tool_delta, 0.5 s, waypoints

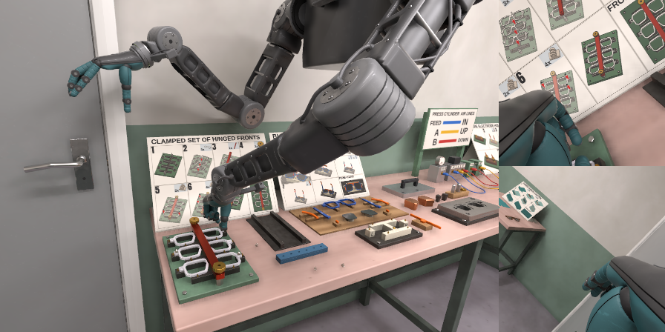R -351 33 666, -30 94 -15, -74 -33 -58, 96, tips 15 -12 123, 21 106 124, 4 106 125, -13 107 122. L -79 390 716, -4 100 4, 46 5 -89, 6, tips 17 -32 105, 18 -63 108, 6 -43 74, -10 -41 66. Base. Camera 422, 1 27 96, 100 -3 0

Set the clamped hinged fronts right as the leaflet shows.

R500500500 L517521483499501519502t500502502i500500500m500500500r500500500 B500500500
